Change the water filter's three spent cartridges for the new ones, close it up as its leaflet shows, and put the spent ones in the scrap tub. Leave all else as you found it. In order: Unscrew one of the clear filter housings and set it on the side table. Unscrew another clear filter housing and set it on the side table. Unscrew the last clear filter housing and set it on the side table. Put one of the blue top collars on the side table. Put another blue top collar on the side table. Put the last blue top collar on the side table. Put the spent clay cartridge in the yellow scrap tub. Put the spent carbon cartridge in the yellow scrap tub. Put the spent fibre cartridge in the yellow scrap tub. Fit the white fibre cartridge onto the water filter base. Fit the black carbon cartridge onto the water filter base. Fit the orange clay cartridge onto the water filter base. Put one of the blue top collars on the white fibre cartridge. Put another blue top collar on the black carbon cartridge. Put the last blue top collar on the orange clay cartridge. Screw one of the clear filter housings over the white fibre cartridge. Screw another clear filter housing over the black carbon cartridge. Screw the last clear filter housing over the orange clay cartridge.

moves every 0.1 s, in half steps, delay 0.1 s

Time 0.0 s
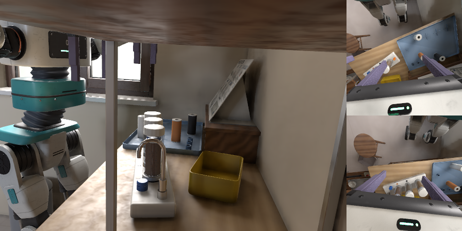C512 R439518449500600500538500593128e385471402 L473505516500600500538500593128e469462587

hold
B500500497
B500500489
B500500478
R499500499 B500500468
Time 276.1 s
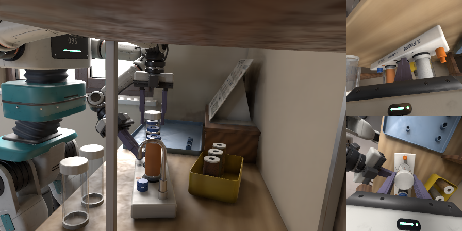C512 R485555469500600501600500497058e447477405 L478581455567560457553500585000e480497524

hold
hold
R501504499500498500514
R501504499500498500511
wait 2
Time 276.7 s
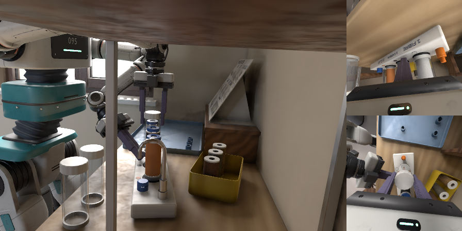C512 R485555469500600501599500488058e447477405 L478581455567560457553500585000e480497524

hold
hold
hold
hold
R501498501500486500500
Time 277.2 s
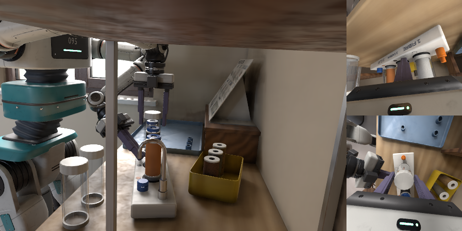C512 R485556469500600500599500488069e447477405 L478581455567560457553500585000e480497524

R501500501500470500500
R500502500500454500500
R499500499500440500500
R500500500500422500500e500504500
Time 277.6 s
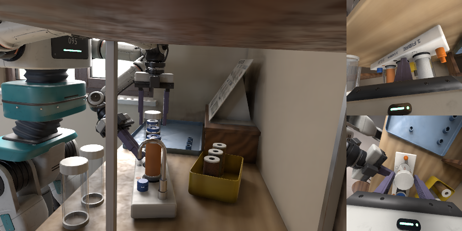C512 R485555469500600500599500515069e447478405 L478581455567560457553500585000e480497524

R499500501500408500500
R500500500500404500500
R501502499500402500500
R503500500500402500500e501506501
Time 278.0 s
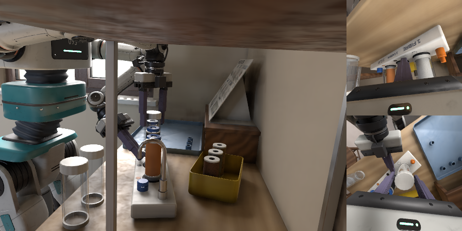C512 R485555469500600500567500574069e447480404 L478581455567560457553500585000e480497524

R500500500500402500500
R500500500500402500500
R500500500500402500500e501506501
R500500500500402500500
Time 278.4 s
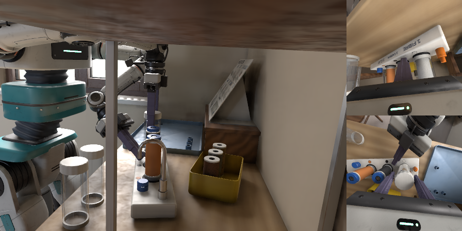C512 R485555469499600500499500600069e447482404 L478581455567560457553500585000e480497524

R500500500499402499500
R501502499499402499500e501504501
R501502499500402500500
R501500501500402500500
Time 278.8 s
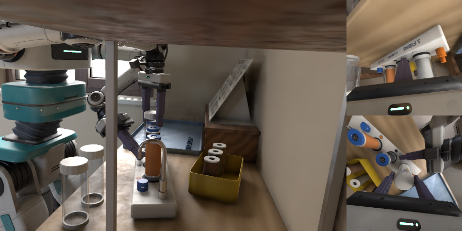C512 R485555469500600500431500573069e447483404 L478581455567560457553500585000e480497524

R500500500500402500500
R500500500500402500500e500502500
R501500499500402500500
R501500499500402500500
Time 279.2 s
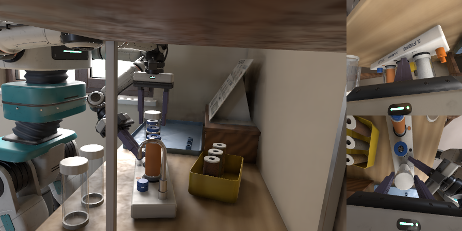C512 R485555469500600500400500507069e447485404 L478581455567560457553500585000e480497524

R501500499500402500500e501502501
R500500500500402500500
R501500501500402500500
R501502501500402500500
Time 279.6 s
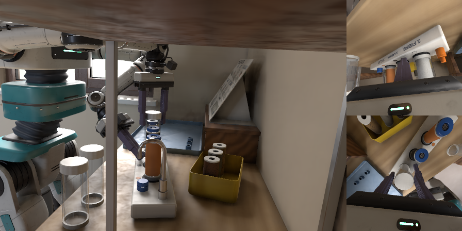C512 R485555469500600500422500437069e448486404 L478581455567560457553500585000e480497524

R501502499500402500500e500500500
R500502500500402500500
R500500500501402499500
R501500499501402499500
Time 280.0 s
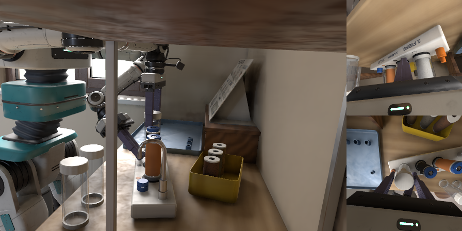C512 R485555469500600500485500401069e448487404 L478581455567560457553500585000e480497524

R501500499500404500500e500500500
R500502500500416500500
R501500501500430500500
R500500500500448500500
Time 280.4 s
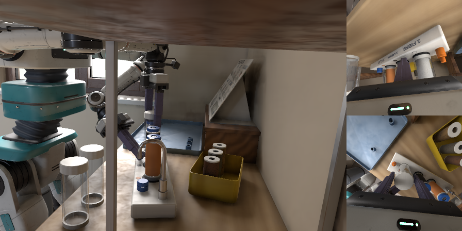C512 R485555469500600500550500413069e448488404 L478581455567560457553500585000e480497524

R500500500500464500500
R500502500500482500500
R501500499500494500500
hold
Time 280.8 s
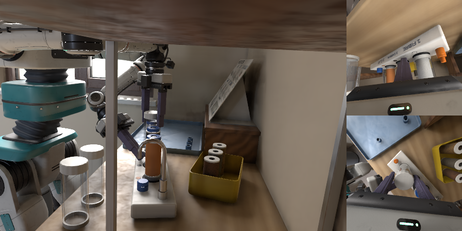C512 R485555469500600500569500427069e448489404 L478581455567560457553500585000e480497524

hold
R500500500500502500460
R500502500500500500460
R500502500500500500460
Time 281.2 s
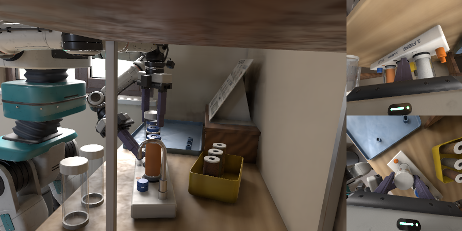C512 R485555469500600500568500427069e448488404 L478581455567560457553500585000e480497524

hold
R501500499500500500460
R501500499500500500490
R501500499500500500490
R501500499500500500490
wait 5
R501500499500514500500
R501500499500530500500
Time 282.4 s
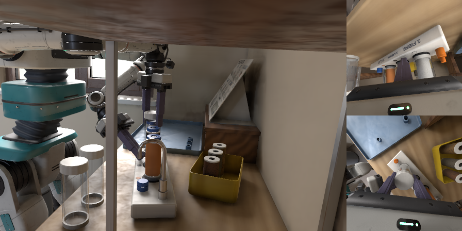C512 R485555469500600500569500427058e448489404 L478581455567560457553500585000e480497524

R501500499500546500500e499492499
R501500499500562500500
R501500499500580500500
R501500499500592500500
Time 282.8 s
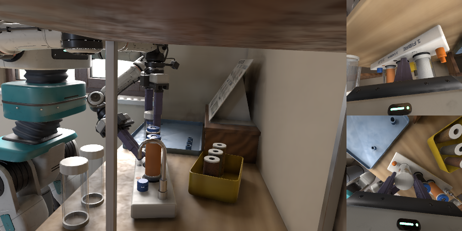C512 R485555469500600500541500409058e448488404 L478581455567560457553500585000e480497524

R503500500500598500500e499494499
R503500500500598500500
R503502500500598500500
R501502499500600500500e500494500
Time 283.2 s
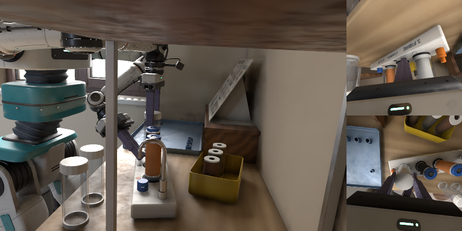C512 R485556469500600500480500402058e448487404 L478581455567560457553500585000e480497524

R501502499500600500500
R501502499500600500500
R501502499500600500500e500494503
R501500499500598500500
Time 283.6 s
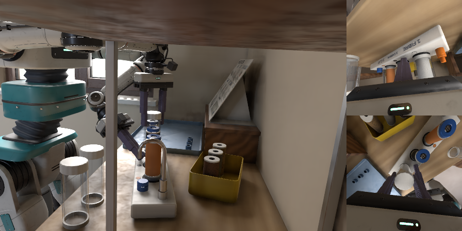C512 R485556469500600500414500449058e448487404 L478581455567560457553500585000e480497524

R501500499500598500500
R501500499500598500500e500492500
R501500499500598500500
R501500499500598500500
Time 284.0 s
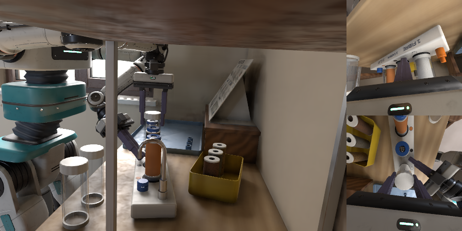C512 R485556469500600500402500521058e448485404 L478581455567561457553500585000e480497524

R501500499500598500500e499492501
R501500499500598500500
R501500499500598500500
R500500500500598500500e500490503
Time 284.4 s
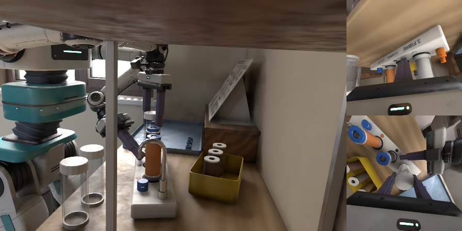C512 R485556469500600500442500582058e447484404 L478581455567560457553500585000e480497524

R500500500500598500500
R500502500500598500500
R500502500500598500500e499490501
R500502500500598500500
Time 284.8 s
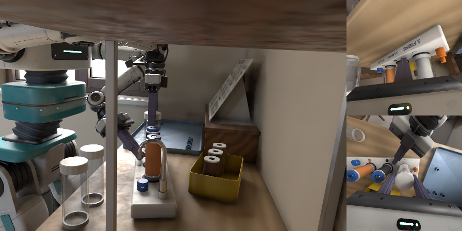C512 R485556469500600500513500599058e447483404 L478581455567560457553500585000e480497524

R500502500500598500500
R500502500500598500500
R500502500500598500500e499488501
R501500499500596500500
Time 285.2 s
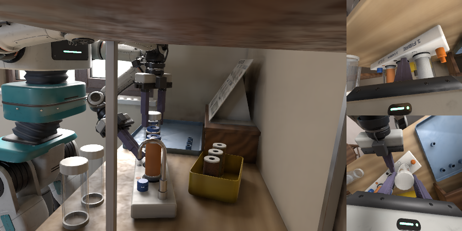C512 R485556469500600500577500564058e447481405 L478581455567560457553500585000e480497524

R501500499500586500500
R500500500500570500500
R500502500500552500500
R500502500500538500500
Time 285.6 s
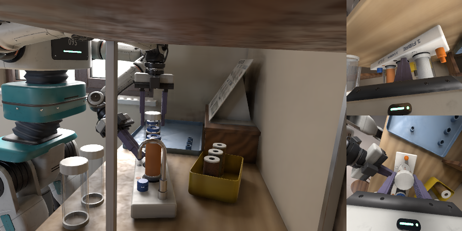C512 R485556469500600500600500506058e447479405 L478581455567560457553500585000e480497524

R500502500500520500500
hold
hold
R500502500500500500514
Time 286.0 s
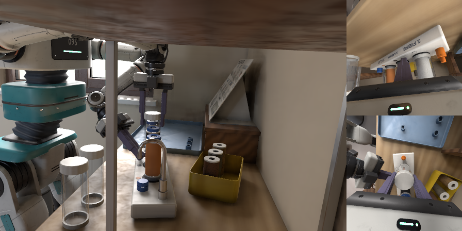C512 R485556469500600500599500488058e447479405 L478581455567560457553500585000e480497524

R500502500500500500511
hold
hold
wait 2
R503500500500488500500e500494500
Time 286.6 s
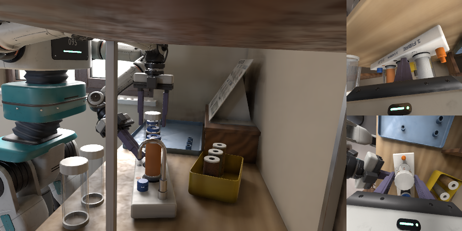C512 R485556469500600500599500488069e447479405 L478581455567560457553500585000e480497524

R501500501500472500500
R500500500500456500500
R500500500500442500500
R501498499500426500500
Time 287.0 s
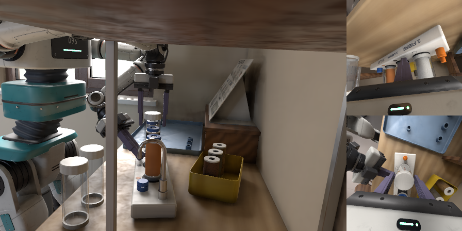C512 R485556469500600500600500508069e447479405 L478581455567560457553500585000e480497524

R501500499500416500500e500504500
R501502499500410500500
R501500499500408500500
R501500499500408500500
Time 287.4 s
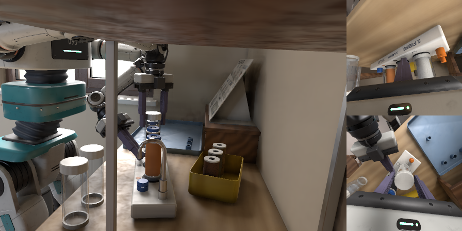C512 R485556469500600500582500557069e447480405 L478581455567560457553500585000e480497524

R500500500500408500500e500504500
R500500500500408500500
R501500501500408500500
R501502499500408500500
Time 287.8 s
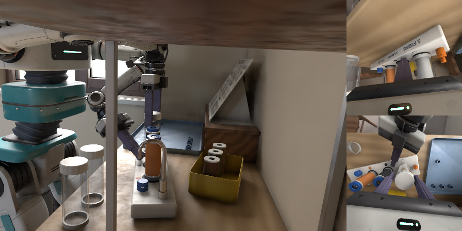C512 R485556469500600500518500598069e447482404 L478581455567560457553500585000e480497524

R501500499500410500500e501502501
R500500500499422501500
R500500500499436499500
R500502500500450500500
